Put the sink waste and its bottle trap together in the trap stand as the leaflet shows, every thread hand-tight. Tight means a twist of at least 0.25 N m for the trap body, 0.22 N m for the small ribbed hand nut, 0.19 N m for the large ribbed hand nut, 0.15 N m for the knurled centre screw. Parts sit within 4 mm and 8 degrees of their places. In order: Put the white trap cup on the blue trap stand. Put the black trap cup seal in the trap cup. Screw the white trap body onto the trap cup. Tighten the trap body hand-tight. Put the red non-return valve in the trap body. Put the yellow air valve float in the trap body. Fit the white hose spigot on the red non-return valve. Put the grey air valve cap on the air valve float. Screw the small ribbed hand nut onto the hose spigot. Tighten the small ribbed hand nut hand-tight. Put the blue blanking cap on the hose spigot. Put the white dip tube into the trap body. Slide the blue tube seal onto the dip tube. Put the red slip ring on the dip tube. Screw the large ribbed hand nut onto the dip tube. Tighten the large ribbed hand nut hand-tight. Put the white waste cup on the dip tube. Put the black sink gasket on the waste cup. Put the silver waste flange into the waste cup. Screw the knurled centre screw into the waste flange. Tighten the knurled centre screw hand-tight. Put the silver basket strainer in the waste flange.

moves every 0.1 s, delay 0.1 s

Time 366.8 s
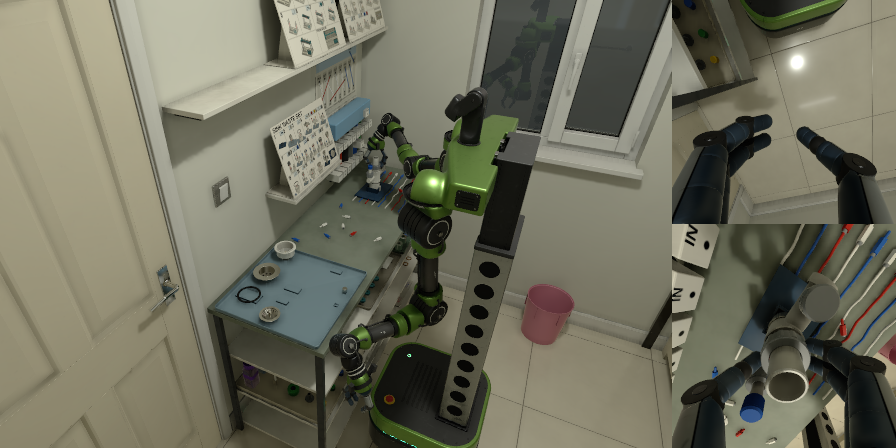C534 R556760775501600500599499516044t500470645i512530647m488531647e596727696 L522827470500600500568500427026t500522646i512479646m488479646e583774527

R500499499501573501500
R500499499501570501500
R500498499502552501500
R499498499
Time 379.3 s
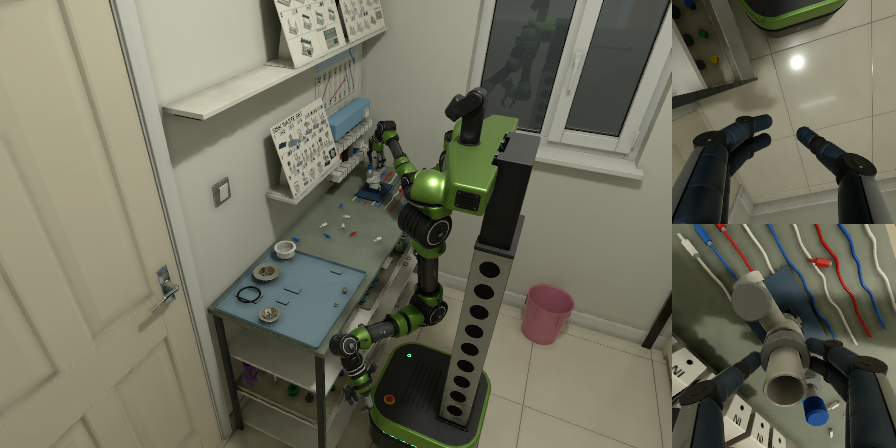C534 R556761775501600500556499417047t500468645i512531646m488532647e593739687 L522827470500600500568500427026t500522646i512479646m488479646e583774527

R501499498500454500500
R501499498500438501500
R501499498500431501500t500499500i500501500
R500498498500428502500t500499500
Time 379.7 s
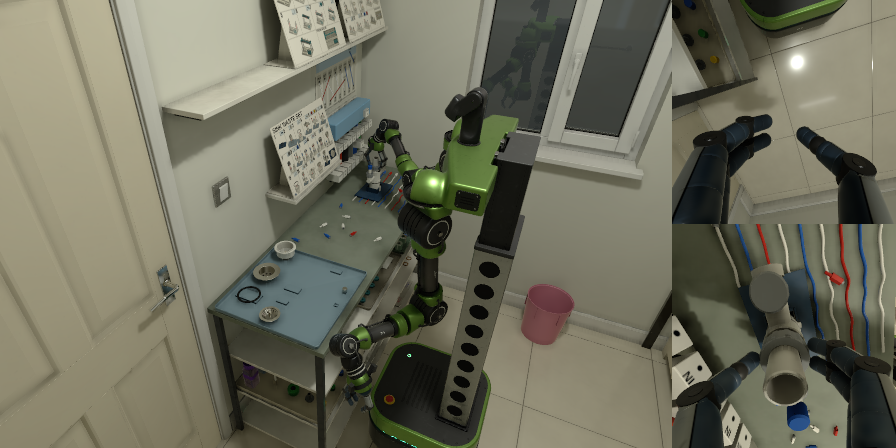C534 R556761775502600499584498446052t500465645i512534646m488535646e595737689 L521827470500600500568500427026t500522646i512479646m488479646e583774527

R500498498500427502500i500501500
R499497499500427502500
R499497498499431502500
R499497497499449502500
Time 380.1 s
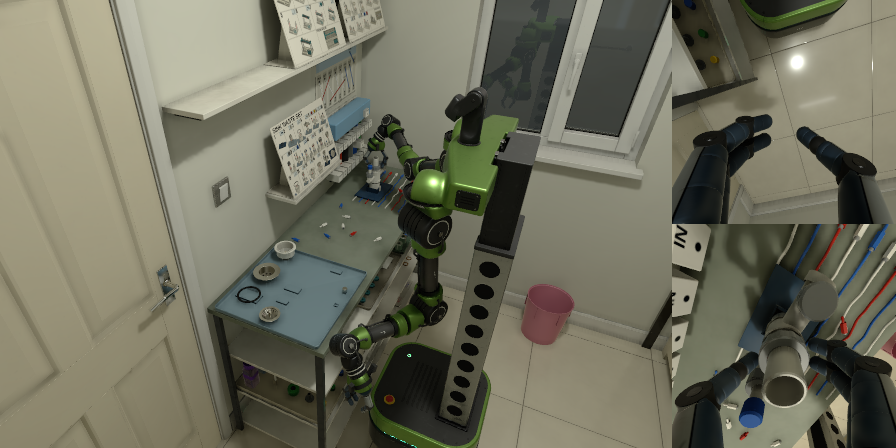C534 R557761775502600500598498521053t500465645i512534646m488535646e596725697 L522827470500600500568500427026t500522646i512479646m488479646e583774527

hold
R500497497500487501500
hold
hold
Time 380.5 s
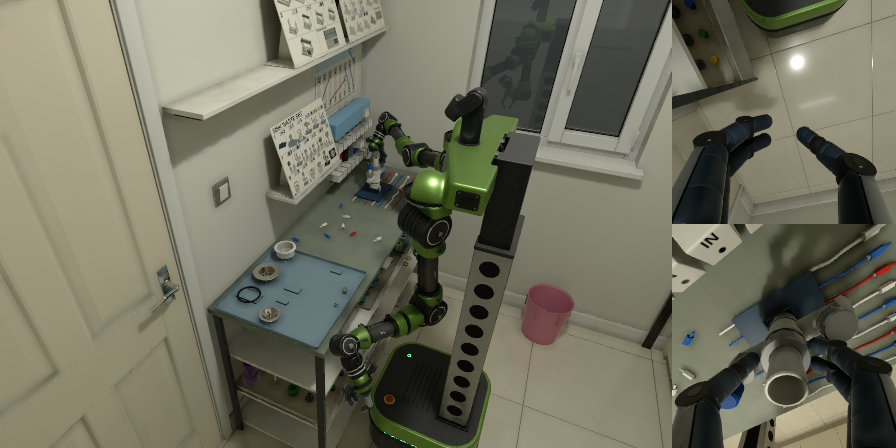C534 R556761775500600500579500561053t500465645i512535646m488535646e594712702 L521827470500600500568500427026t500522646i512479646m488479646e583774527

hold
R501499499500502500500t500504500i500496500m500496500
R501499499500503500500m500495500
R501499499500504500500t500505500i500495500
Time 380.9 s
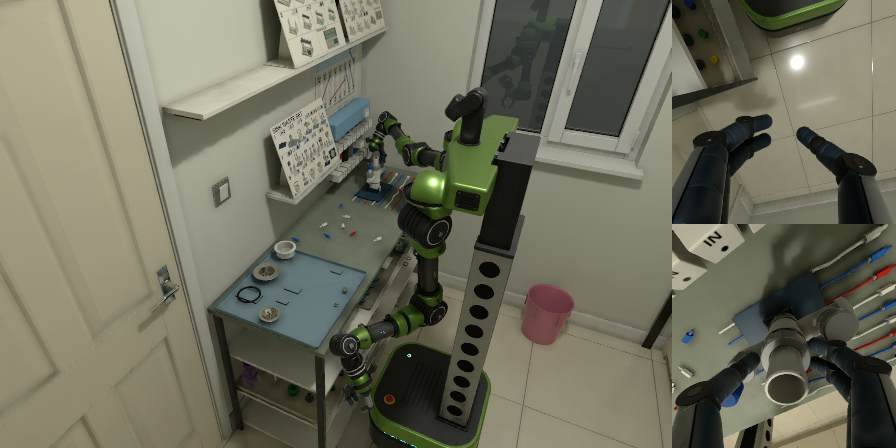C534 R556761775500600500579500561050t500466645i512533646m488534647e594712703 L522827470500600500568500427026t500522646i512479646m488479646e583774527

R501499499500508500500t500504500i500495500m500495500
R500499499500526500500t500500501i500500501m500499500
R500499499500546499500t500505499i500497499m500496499
R500499499500562500500t500512497i500493498m500491498
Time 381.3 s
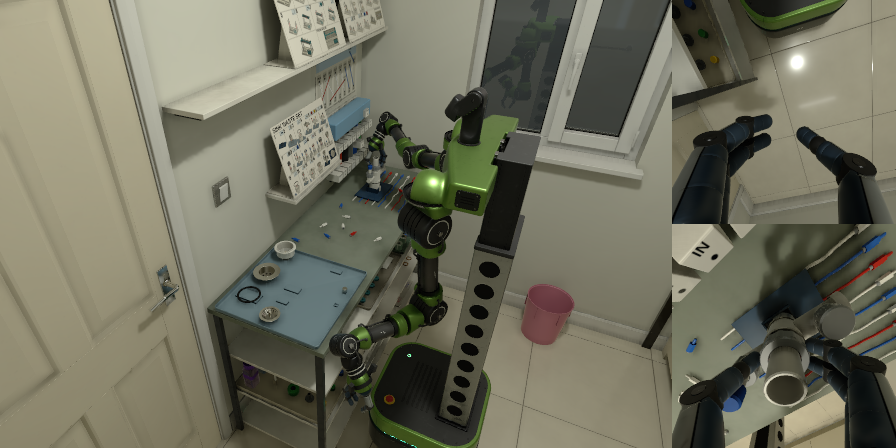C534 R556761775501600500588500548047t500467646i512531647m488531647e594715702 L522827470500600500568500427026t500522646i512479646m488479646e583774527

R500499498501570500500t500516495i500489497m500488497
R500499498501573501500t500515496
R500498498501573501500i500488498m500487498
R500498499501573501500t500514497
